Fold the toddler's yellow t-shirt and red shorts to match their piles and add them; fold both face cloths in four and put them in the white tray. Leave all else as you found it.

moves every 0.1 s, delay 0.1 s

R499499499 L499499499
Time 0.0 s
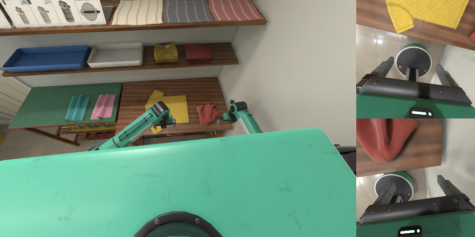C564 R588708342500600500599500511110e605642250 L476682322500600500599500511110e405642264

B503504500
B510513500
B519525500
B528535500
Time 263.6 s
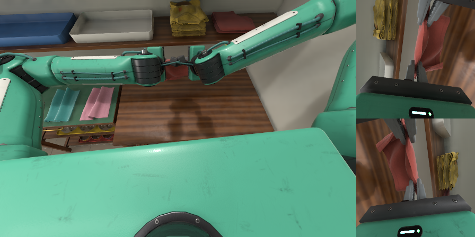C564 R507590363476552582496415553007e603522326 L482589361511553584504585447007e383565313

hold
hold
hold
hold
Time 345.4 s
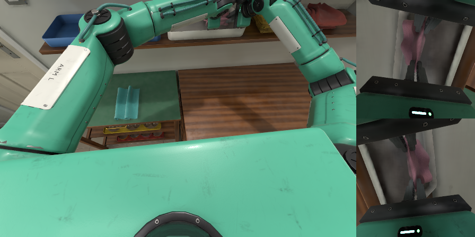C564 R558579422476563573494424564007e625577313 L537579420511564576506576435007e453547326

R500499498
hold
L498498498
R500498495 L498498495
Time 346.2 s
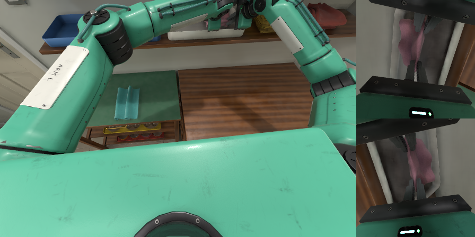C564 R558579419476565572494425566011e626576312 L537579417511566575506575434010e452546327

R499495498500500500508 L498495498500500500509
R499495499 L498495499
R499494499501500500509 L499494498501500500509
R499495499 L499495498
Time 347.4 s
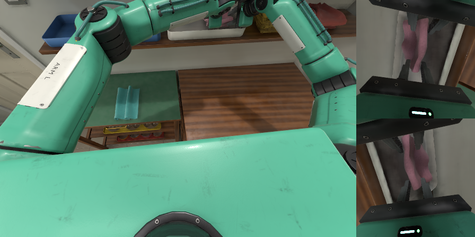C564 R558575418476561575494422562028e627576311 L537576417510561578506578438028e450545326

R499487487507500501500 L499487487507500501500
R499487486507500501500 L499486485507500501500e495491500
R501487485507500500500 L499486484507500501504
R500488483507500501500 L500487483507500500500
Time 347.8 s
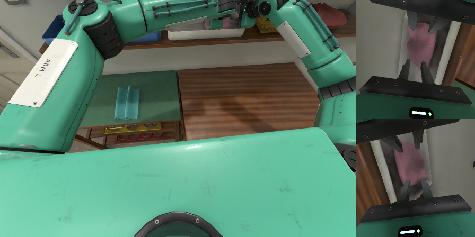C564 R558570412475552582495415553028e632576307 L537569410510552585504585447032e446540327

R501488480507500501504 L501488481506500500500
R502489477506500500500 L501489477506500501500
R503489474506500500500 L502489473506500501500
R503489470506500501500 L503490469506500500500
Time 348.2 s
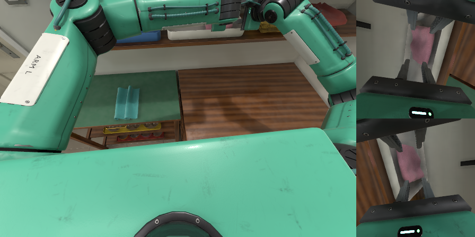C564 R560565403475544586496410544032e638575299 L538565400510544589504589455032e443538327

R502491469506500501500 L504490469506500500503e500492499
R501494480 L502493480
R499497493501500500503 L500497493501500500495
R498499500 L498500500
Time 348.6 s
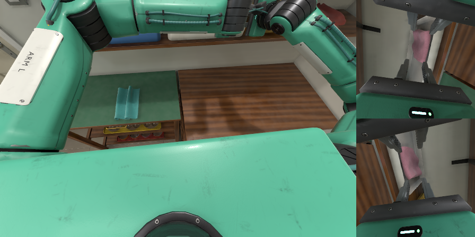C564 R561564396475540588497409540035e642575294 L539563394510540591504591459031e442536327

R498500501500500499495
hold
R499498497
hold
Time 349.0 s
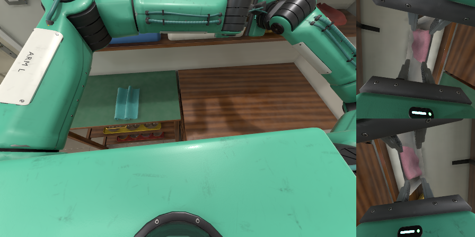C564 R561564396475540588496409540030e642574293 L539564394510540591504591459030e442536327

hold
hold
R498505490496501502504 L488506488497498498504
R498511479493503504500 L478513476494496495500
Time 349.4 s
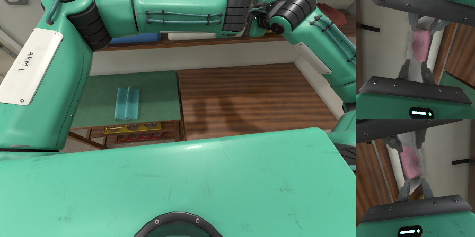C564 R560565395475542587498409542034e642574293 L537565392509542590505590458034e440536326

R496513474491505505500 L473516470492495494500
R494515474491505505500 L474515472492495494500
R493517476491504504500 L474517475492495494500e477510501
R493519477491504504500 L474519477492495494500
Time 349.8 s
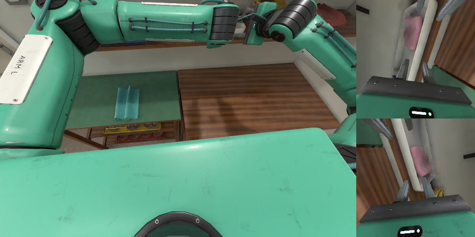C564 R559572385477551583507416553034e644574290 L527572382507551586516584449034e430540328

R492520476490505505500 L474521480491495494500
R490521475490505505500 L474522483491496493500
R489522476491504504500 L474524486492495493500
R489523477491505504500 L474525489492495494500
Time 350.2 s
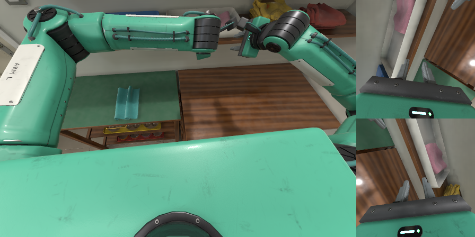C564 R555581375479560577517425564034e644576290 L516581374507560579528575440034e419548327

R487525477490508506500 L473526492492492493500e479520497
R485526477490511507500 L471527495492489492500e479519496
R483529476490512507500 L469529496493488491500
R482532475490512508500 L468532497493488491500
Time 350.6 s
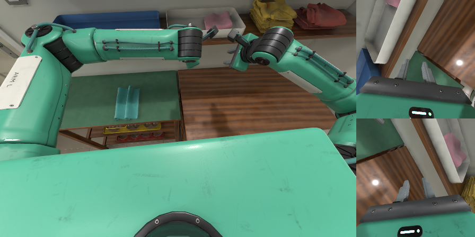C564 R550592366483569570533437570034e640582293 L505593372504568573544564438034e410556325

R481535474490512508500 L467534498493488491500
R479536474490512507500 L467535500493488492500
R477538474490513507500 L468537499493488492500
R475540474489513508500 L469538499493488491500e477525487
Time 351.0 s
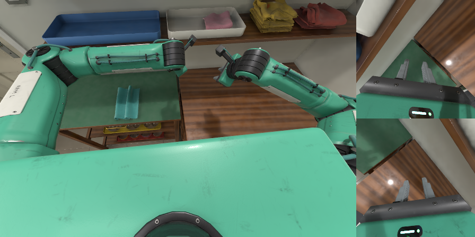C564 R542608355487577562553452570034e633593296 L491608372501575566563551441034e399568321

R474539476489513508500 L471538500493488491500
R474538479490512507500 L473537501493488491500
R474538481490512507500 L477536502493488491500
R474536483490512507500 L480535504493487492500
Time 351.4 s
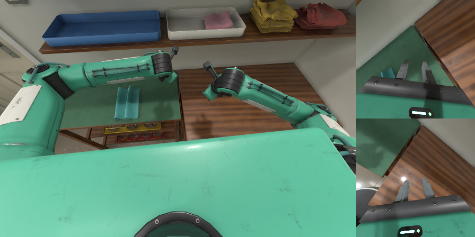C564 R530627345488585551572472564034e623608297 L479627373500582557580534451034e391579315

R473533486490512508500 L486533504493488492500
R472531488490513508500e472526500 L491531505493488492500e500517493
R473529490491514506500 L496529505493487493500e506515497
R473527492492514504500 L499528505493486495500e513515500
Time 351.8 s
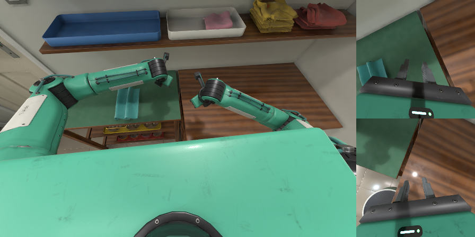C564 R520639341488590542584486553034e611619297 L476639375500587549590521462034e391587312

R473526493492514503500 L501526506493486496500
R472525493492514503500 L503525508494486497500
R471525493493514503500 L505524509494486497500
R470523494493514503500 L507523509493486496500
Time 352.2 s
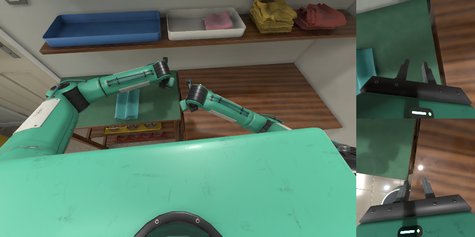C564 R508651339492594533594495535034e596629296 L477651379495592539597513480034e399593313

R470522493493514503500 L510523510493485496500
R470522493493514504500 L513522512493485497500
R468522494493514504500 L517521513493486497500
R470519495493513503500 L517519513494487497500
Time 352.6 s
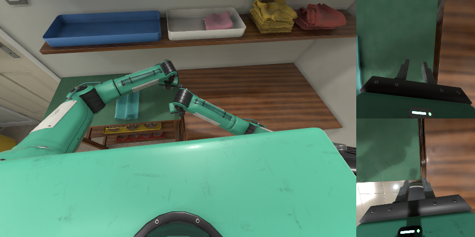C564 R495661336494597524599503515034e581637293 L483661385493596527600507501034e412599315

R480511496495508502500 L511511508497492498500
L504503502
hold
hold
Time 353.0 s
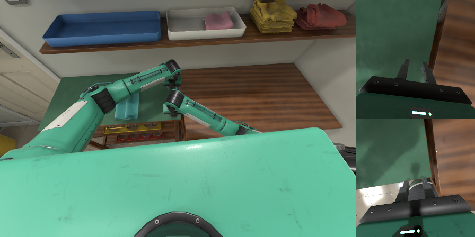C564 R490664336493598520600505507034e575639292 L486664387493597524600506508034e418600315

hold
hold
L500499500
R501500500 L501498500
hold
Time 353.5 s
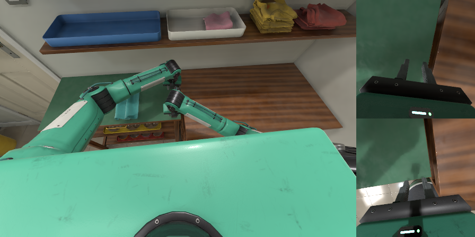C564 R490664336493598520600505507034e575639292 L486664387493597524600506508034e418600315

hold
R500499499
hold
B500503500
B501512500
B501525500
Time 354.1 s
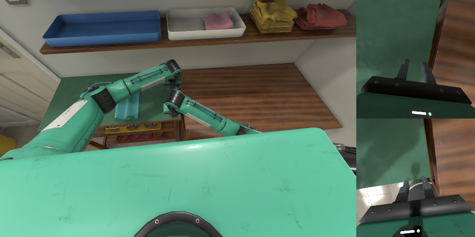C564 R490664336493598520600505507034e574639292 L486664387492597524600506508034e416600315

L497499499500500499500 B502538500
B502549500
B503557500
B503562500
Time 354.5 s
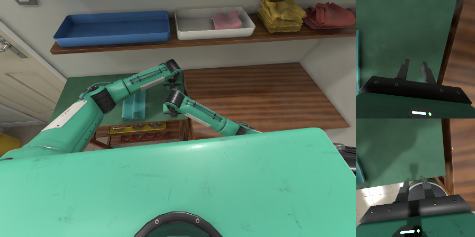C564 R489664336493598520600505507034e572639291 L485664387493597524600505508034e414600315

B503564501
L500499499 B503563501
B503560500
B502553500
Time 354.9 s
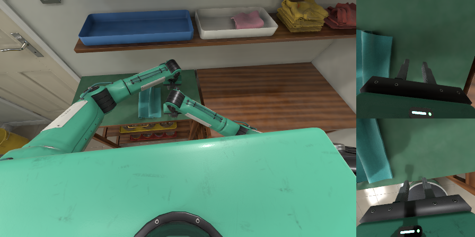C564 R490664336493598520600505507034e576639292 L486664387493597524600505508034e418600316

R501499499 B502543500
B502532501
B501519500
hold
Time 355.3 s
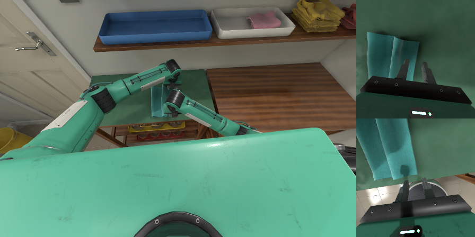C564 R491664336494598520600505507034e577639292 L487664387494597524600505508034e419600316

hold
hold
hold
hold
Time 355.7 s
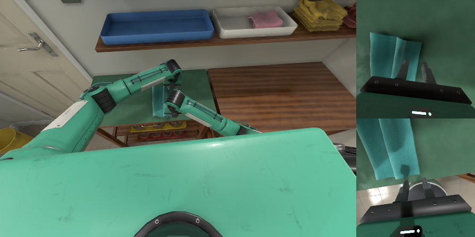C564 R490664336493598520600505507034e575639292 L486663387493597524600505508034e417600315

hold
hold
hold
R501504504 L500504504499500500500
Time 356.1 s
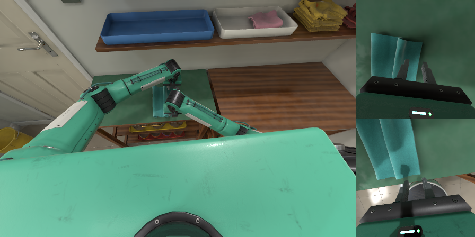C564 R490664336493598520600505507034e576639292 L486664387493597524600505508034e418600315

R501509509 L499509509
R501511511 L499512511498499500500
R502510510499499500500 L499511509
R502509509 L500510508499499500500
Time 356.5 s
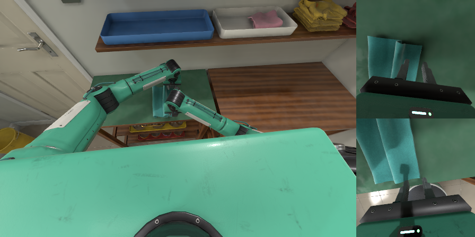C564 R490668339493598520600505508034e576639292 L486668391493597521600505508034e423600316

R502508508 L499510507499499500500
R500508506 L500509505498500499500
R500508504 L499508504
R499509502 L500507503499500500500
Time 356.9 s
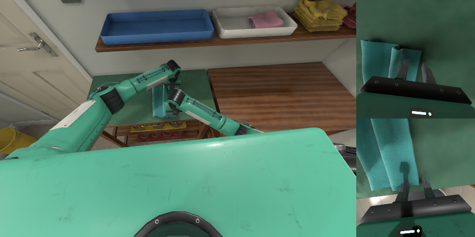C564 R491672343493598519600505508034e576638292 L485673394494598519600505508034e427601316

R499509501 L500507501
R499508500 L499508501
R500507500 L499507501
R499505500 L500505500
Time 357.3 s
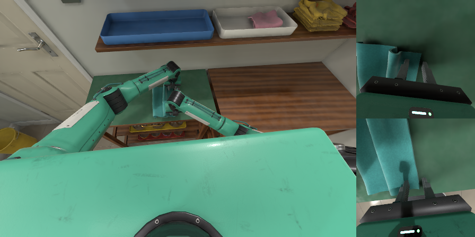C564 R491676344493598519600505508034e576639292 L485676395493598518599505509034e430602316

R500503500 L499503499
R499502500 L498502499
R498502500500500500495 L497502499501500500495
R497501500 L496502499
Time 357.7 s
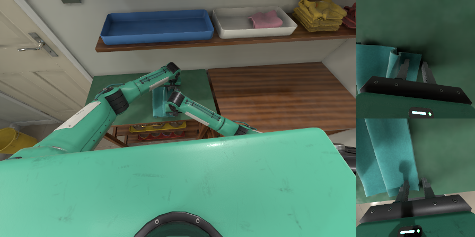C564 R490677344493598519599506508032e575639292 L485677396493598518599505509032e430602316

R497502500500500499496 L496502499500500499496
R497502500 L495502499
R497501500500500500495 L496503499500500500495
R496501499 L495503499
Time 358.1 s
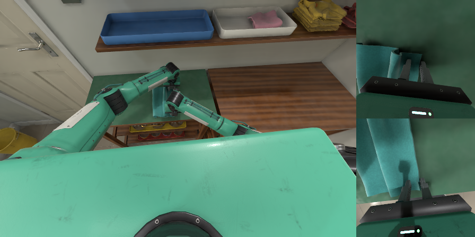C564 R489677344493598519599506509019e574639292 L484677396493598519599505509020e429602316

R497501499500500500495 L495503499500500500495
R496502499
R496502499500500500496 L496503499500499500496
R495502499 L495503499
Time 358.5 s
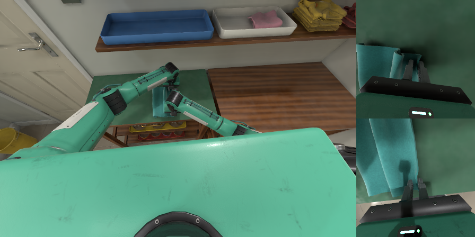C564 R488677344493598519599506509011e573639292 L483677396493598519599505509011e428602316

R495502499500500500496 L495503499500500500496
R495502499 L494502499
R495503499 L495503499500500500495
hold
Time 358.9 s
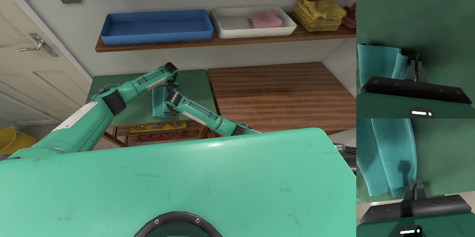C564 R487677344493598518599505509007e572639293 L482677396493598519599505509003e426602316

hold
hold
hold
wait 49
R499496495501499499500 L499496496501499499500
